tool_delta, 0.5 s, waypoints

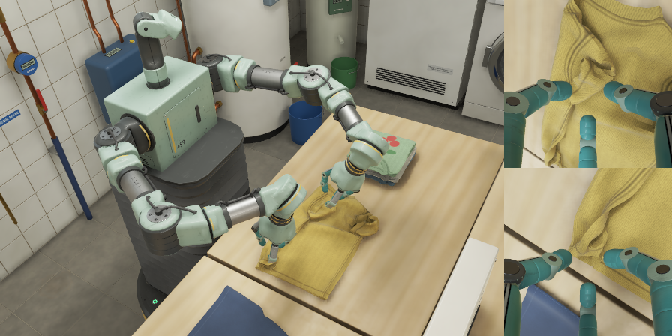R -45 1021 853, -19 97 18, 80 26 -54, 36, tips 0 -26 146, 23 13 146, -22 13 147. L 134 1018 1025, -35 91 24, 93 31 19, 37, tips 0 26 146, 23 -13 146, -23 -13 146. Base. Camera 1900, -6 65 75, 100 9 0

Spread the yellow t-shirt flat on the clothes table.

R500504497499498488493t500503500i496499500m503498500 L503496503492498510501t500500500i501500500m500500500 B500500500
